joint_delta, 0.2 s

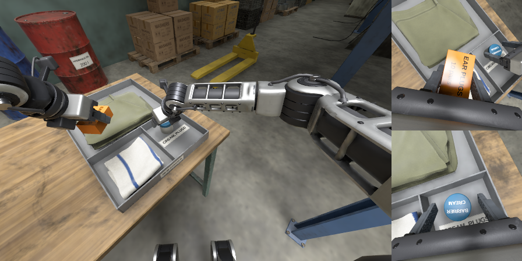R joints 78 6 -97 76 -124 52 44, 545 98 64, 45 34 -82, 60 -80 0, 85. L joints 83 74 -82 132 -115 73 54, 429 262 185, 52 -5 -85, -10 -99 0, 51. Torso joints 403. Base. Head -3 49. Camera 118 -4 474, 66 -3 -75, -5 -100 0

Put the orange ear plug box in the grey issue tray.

R525527514555511533513500 L500500500500500500500497 B500500500
